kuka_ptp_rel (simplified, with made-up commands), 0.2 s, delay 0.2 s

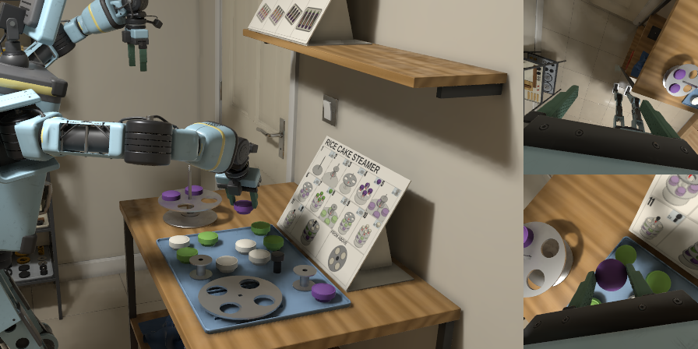R joints 115 56 -114 92 -77 45 -14, 573 -302 110, 35 35 -87, 70 -72 0, 54. L joints 134 45 -88 81 -72 115 -139, 481 309 403, 0 0 -100, 0 -100 0, 110. Torso joints 485. Base. Camera -163 -1718 725, 46 83 -32, 88 -48 2

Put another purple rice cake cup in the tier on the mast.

R: PTP_REL {A1 0.12, A2 -4.14, A3 0.66, A4 0.18, A5 2.90, A6 1.04, A7 -4.31}
R: GRIP(49.8)
L: PTP_REL {A1 0.20, A2 -0.03, A3 0.07, A4 -0.06, A5 0.02, A6 0.11, A7 0.00}
